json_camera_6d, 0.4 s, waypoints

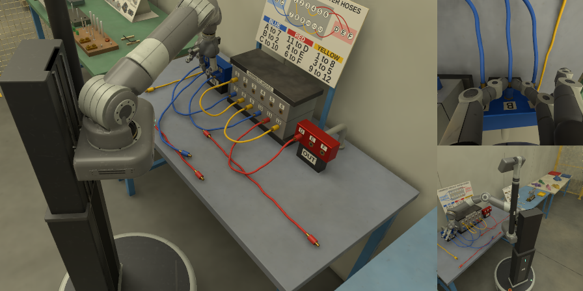R -57 -347 1726, -8 63 77, -61 -65 47, 4, tips 0 -16 176, 30 103 174, 0 11 176, -30 103 174. Base. Camera 1026, 5 -74 -67
{"arm": {"position": [-0.057, -0.347, 1.726], "rotation": [-0.792, 0.432, -0.431, -0.606, -0.645, 0.465], "gripper": 0.004, "thumb": [0.000, -0.016, 0.176], "index": [0.030, 0.103, 0.174], "middle": [0.000, 0.011, 0.176], "ring": [-0.030, 0.103, 0.174]}, "base": [0.000, 0.000, 0.000]}

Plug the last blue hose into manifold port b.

{"arm": {"position": [-0.040, -0.356, 1.734], "rotation": [-0.790, 0.446, -0.421, -0.610, -0.645, 0.461], "gripper": 0.000, "thumb": [0.000, 0.012, 0.161], "index": [0.030, 0.108, 0.169], "middle": [0.000, -0.026, 0.154], "ring": [-0.030, 0.108, 0.169]}, "base": [0.000, 0.000, 0.000]}
